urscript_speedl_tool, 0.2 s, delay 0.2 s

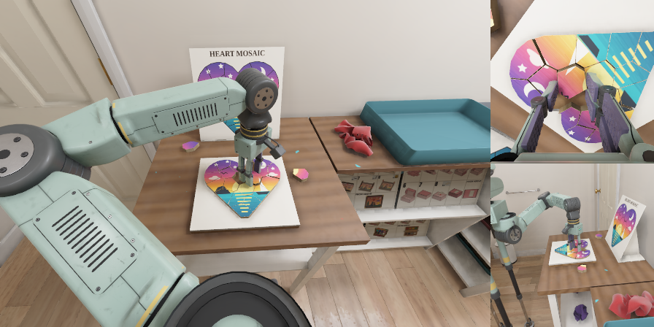R 19 418 367, 0 100 0, -65 0 -76, 40. Base. Head -5 46. Camera 1317, 0 72 70, 100 0 0

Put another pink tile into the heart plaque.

speedl(in_tool([-0.001, 0.000, 0.002, 0.00, 0.00, 0.00]), a=5)
rq_move(177)
set_base([0.000, 0.000, 0.00])
set_head([0.00, 0.00])
